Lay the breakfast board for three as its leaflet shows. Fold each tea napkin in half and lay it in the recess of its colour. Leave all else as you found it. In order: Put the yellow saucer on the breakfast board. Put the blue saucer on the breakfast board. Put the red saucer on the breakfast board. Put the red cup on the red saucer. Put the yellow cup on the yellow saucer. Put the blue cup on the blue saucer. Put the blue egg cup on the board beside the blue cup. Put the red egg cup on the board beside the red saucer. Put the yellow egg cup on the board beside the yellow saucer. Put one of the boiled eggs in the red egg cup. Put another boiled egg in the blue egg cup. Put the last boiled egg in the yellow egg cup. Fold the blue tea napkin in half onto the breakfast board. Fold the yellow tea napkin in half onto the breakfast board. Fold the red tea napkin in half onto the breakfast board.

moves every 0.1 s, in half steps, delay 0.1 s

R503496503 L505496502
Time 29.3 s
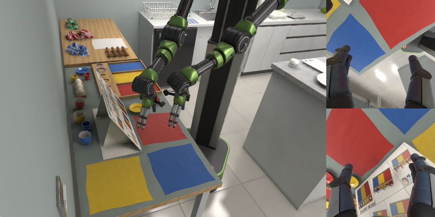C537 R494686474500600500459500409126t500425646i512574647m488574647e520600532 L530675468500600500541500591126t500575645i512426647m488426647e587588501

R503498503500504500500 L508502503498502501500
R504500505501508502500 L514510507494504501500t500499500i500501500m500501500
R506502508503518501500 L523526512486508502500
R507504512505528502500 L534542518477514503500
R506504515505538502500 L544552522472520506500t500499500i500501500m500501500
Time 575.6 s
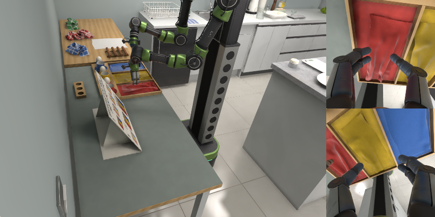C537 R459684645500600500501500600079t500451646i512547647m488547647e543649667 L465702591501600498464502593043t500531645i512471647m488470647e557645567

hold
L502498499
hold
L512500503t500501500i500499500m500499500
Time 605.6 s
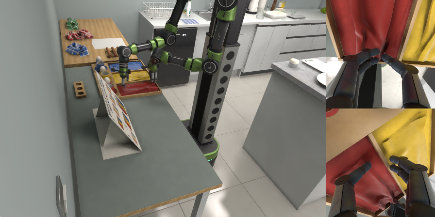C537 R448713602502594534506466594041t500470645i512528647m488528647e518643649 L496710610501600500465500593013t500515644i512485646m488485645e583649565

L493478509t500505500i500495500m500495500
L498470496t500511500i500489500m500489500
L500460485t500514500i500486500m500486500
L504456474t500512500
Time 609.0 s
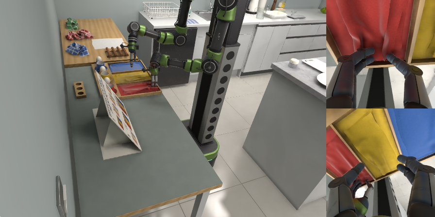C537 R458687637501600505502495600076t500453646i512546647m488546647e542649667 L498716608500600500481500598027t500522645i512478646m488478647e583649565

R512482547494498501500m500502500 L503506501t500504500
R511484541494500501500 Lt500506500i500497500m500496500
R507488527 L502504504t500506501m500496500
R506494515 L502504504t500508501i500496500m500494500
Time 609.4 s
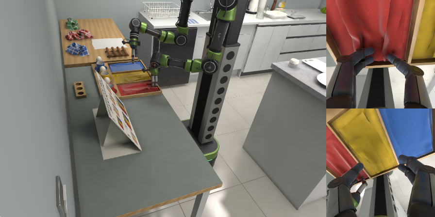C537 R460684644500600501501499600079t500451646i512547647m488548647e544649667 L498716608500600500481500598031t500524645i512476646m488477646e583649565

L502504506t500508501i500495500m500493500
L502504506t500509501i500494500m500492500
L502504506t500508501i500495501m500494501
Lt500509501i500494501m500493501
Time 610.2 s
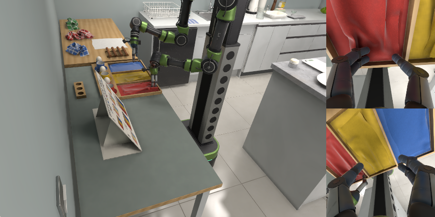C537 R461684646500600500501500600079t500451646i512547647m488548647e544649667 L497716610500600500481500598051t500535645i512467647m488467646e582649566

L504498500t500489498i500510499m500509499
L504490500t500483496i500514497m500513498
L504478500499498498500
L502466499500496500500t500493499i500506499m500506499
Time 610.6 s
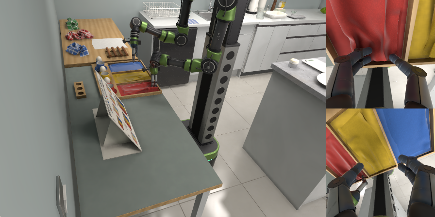C537 R460684646501600500501500600079t500451646i512547647m488548647e544649667 L498715610500600500481501598028t500522643i512478645m488476645e582649566

L499454492500492500500t500503501i500498501m500499501
L499446483500490500500t500508503i500494502m500495502
L496440471500486500500t500519503i500483502m500484502
L494436461500484500500t500508502i500493501m500494501
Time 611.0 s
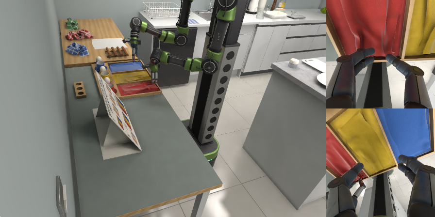C537 R460684646500600500501500600079t500451646i512547647m488548647e544649667 L497709609501600500478501598027t500522643i512478645m488477646e583649565

L494438450500482500500t500512501i500488501m500489500
L496444445498482501500t500512500i500487500m500488500
L499462457
hold
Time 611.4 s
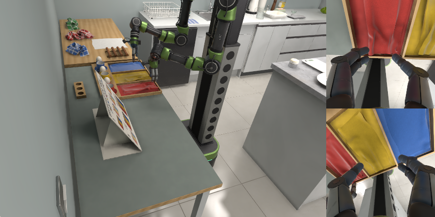C537 R460684646501600500501500600079t500451646i512547647m488548647e544649667 L496698601500600500468500595061t500540646i512461647m488462647e586649564

L501492491t500503500
hold
L503498501500500500500
L503498501
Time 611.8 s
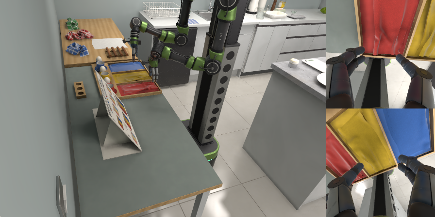C537 R460684646500600500501500600079t500451646i512547647m488548647e544649667 L496697599500600499466501594070t500544645i512457646m488457647e586649564

B497500500
B487500500
B474500500
B460500500
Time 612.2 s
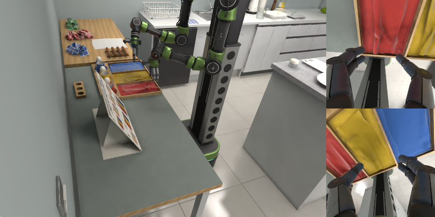C537 R464685647501600500501500600079t500451646i512547647m488548647e549649669 L499697600501600500466501594070t500544645i512457646m488457647e591649566

B448500500
B440500500
B436500500
B435500500
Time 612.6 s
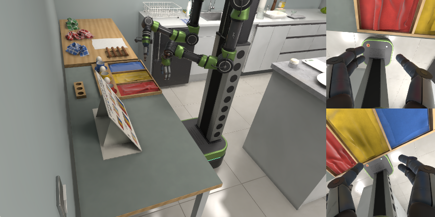C537 R488684656500600500501500600079t500451646i512547647m488548647e571649678 L523696610500600499466501594070t500544645i512457646m488457647e613649575

B437500500
B444500500
B453500501
B465500501
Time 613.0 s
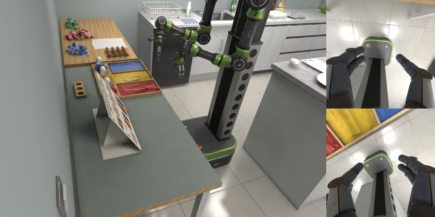C537 R510684665500600500501500600079t500451646i512547647m488548647e592649686 L545696618500600499466501594070t500544645i512457646m488457647e634649583

B478500500
hold
hold
hold
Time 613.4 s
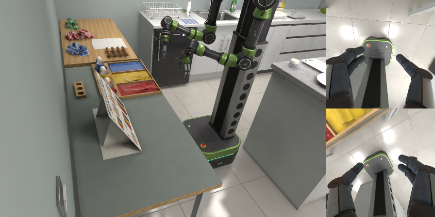C537 R515684667500600500501500600079t500451646i512547647m488548647e598649688 L550696620500600499466501594070t500544645i512457646m488457647e639649585

hold
hold
hold
hold
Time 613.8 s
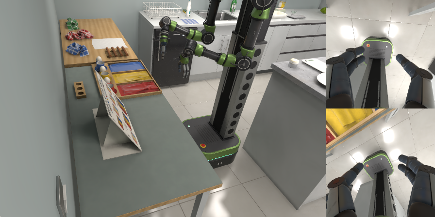C537 R514684666500600500501500600079t500451646i512547647m488548647e598649688 L550696620501600499466501594070t500544645i512457646m488457647e639649585

hold
hold
hold
hold
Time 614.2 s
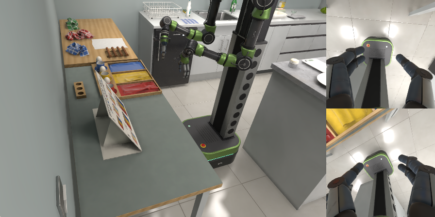C537 R514684666501600500501500600079t500451646i512547647m488548647e598649688 L549697620501600499466501594070t500544645i512457646m488457647e639649585

hold
hold
hold
hold
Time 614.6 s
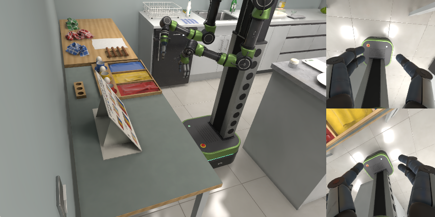C537 R514684666500600500501500600079t500451646i512547647m488548647e598649688 L550696620501600499466501594070t500544645i512457646m488457647e639649585

hold
hold
hold
hold
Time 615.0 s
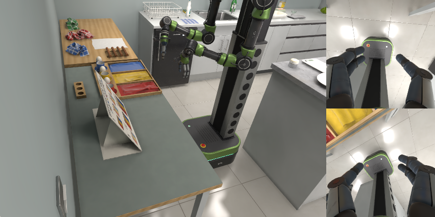C537 R514684666501600500501500600079t500451646i512547647m488548647e598649688 L550696620501600499466501594070t500544645i512457646m488457647e639649585

done
